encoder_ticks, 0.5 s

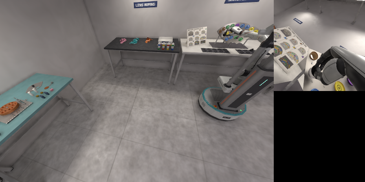R joints 1 1 97 86 39 -121, 748 157 1061, 71 31 -63, 45 48 75, 13, tips 22 49 176, 34 84 178, 9 84 177, -14 60 80, -31 59 72. Torso joints 203. Base. Camera -1325 1146 1618, 65 21 -73, 25 -97 -6
2055,2056,3149,3029,2490,670,13,22,49,176,34,84,178,9,84,177,-14,60,80,-31,59,72,203,0,0,2048

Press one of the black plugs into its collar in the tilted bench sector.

2052,2061,3151,3050,2489,651,0,25,71,168,31,72,174,8,74,173,-14,60,80,-31,59,72,203,0,0,2048
